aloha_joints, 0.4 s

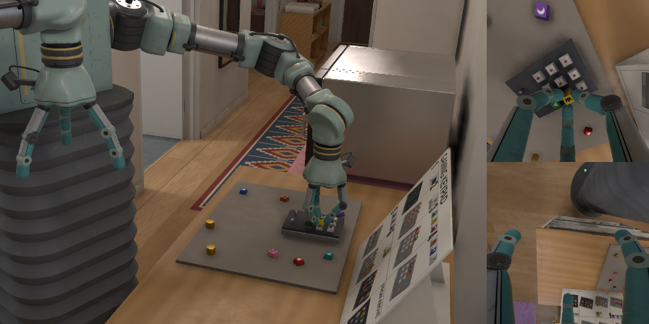R joints 108 39 -89 130 -106 110 146, 353 -144 319, 0 0 -100, 0 100 0, 142, tips 0 -82 147, 71 41 147, -71 41 147. L joints 68 58 -84 88 -128 91 28, 492 398 57, 0 0 -100, 92 40 0, 16, tips 0 15 146, 14 -8 147, -14 -8 146. Torso joints 503. Base. Camera 1136 -648 690, -59 71 -38, 76 65 4
[1.182, 1.015, -1.474, 1.544, -2.240, 1.586, 0.483, 0.11, 0.000, 0.015, 0.146, 0.014, -0.008, 0.147, -0.014, -0.008, 0.146, 1.893, 0.681, -1.547, 2.274, -1.859, 1.927, 2.545, 1.00, 0.000, -0.082, 0.147, 0.071, 0.041, 0.147, -0.071, 0.041, 0.147, 0.503, 0.000, 0.000, 0.000]

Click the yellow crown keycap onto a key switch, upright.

[1.172, 1.011, -1.473, 1.538, -2.240, 1.574, 0.485, 0.01, 0.000, 0.013, 0.146, 0.010, -0.007, 0.145, -0.011, -0.006, 0.145, 1.893, 0.681, -1.547, 2.274, -1.859, 1.927, 2.545, 1.00, 0.000, -0.082, 0.147, 0.071, 0.041, 0.147, -0.071, 0.041, 0.147, 0.503, 0.000, 0.000, 0.000]
